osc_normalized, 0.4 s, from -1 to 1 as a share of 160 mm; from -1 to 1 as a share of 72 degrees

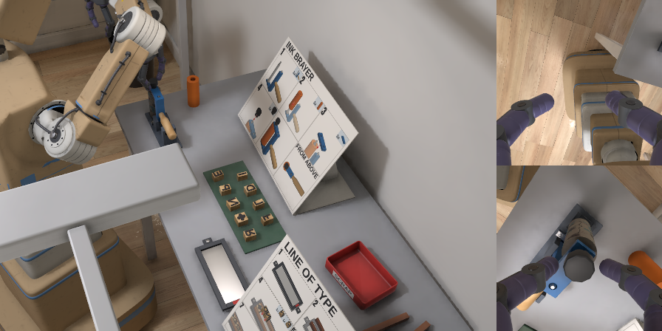R 406 -89 150, 0 0 -100, 95 30 0, 36, tips 0 -27 146, 0 26 147. L 388 127 229, 0 0 -100, 0 -100 0, 46, tips 0 32 146, 0 -31 147. Base. Camera -356 -1225 1266, 49 47 -74, 72 -69 4

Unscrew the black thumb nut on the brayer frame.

[0.000, 0.000, 0.000, 0.000, 0.000, 0.000, 0.67, 0.000, 0.055, 0.000, 0.000, -0.052, 0.000, 0.000, 0.000, 0.000, 0.000, 0.000, 0.000, 0.26, 0.000, 0.000, 0.000, 0.000, 0.000, 0.000, 0.000, 0.000, 0.000]
